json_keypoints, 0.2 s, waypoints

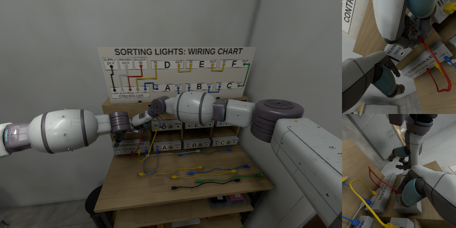R 791 180 233, 43 10 -90, -11 99 6, 0, tips 23 46 153, 24 72 154, 9 56 78. L 711 312 212, -1 38 -92, -96 -27 -11, 16, tips 21 -33 153, 23 -84 155, 9 -54 92. Base. Head 0 29. Camera 154 -1 695, 88 0 -48, 0 -100 0
{"right": {"points": [739.7, 168.4, 341.0, 792.2, 170.2, 232.7, 790.1, 190.1, 233.8], "thumb": [23.3, 46.3, 152.6], "index": [24.3, 71.8, 153.7], "middle": [8.9, 56.3, 78.2]}, "left": {"points": [712.2, 265.8, 323.1, 694.2, 306.9, 210.4, 728.5, 316.7, 214.2], "thumb": [21.2, -32.7, 153.1], "index": [22.6, -83.9, 155.0], "middle": [8.8, -54.3, 92.4]}, "base": [0.0, 0.0, 0.000], "head": [-0.001, 0.501]}

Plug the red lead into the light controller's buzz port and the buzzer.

{"right": {"points": [748.3, 168.5, 339.9, 801.3, 170.2, 231.7, 799.2, 190.1, 232.9], "thumb": [25.3, 73.2, 141.6], "index": [29.5, 44.4, 141.8], "middle": [8.8, 55.6, 78.8]}, "left": {"points": [714.2, 266.2, 321.7, 696.1, 307.3, 209.0, 730.3, 317.1, 212.8], "thumb": [21.1, -32.8, 153.1], "index": [22.5, -83.7, 154.9], "middle": [8.8, -54.2, 92.2]}, "base": [0.1, 0.0, 0.000]}
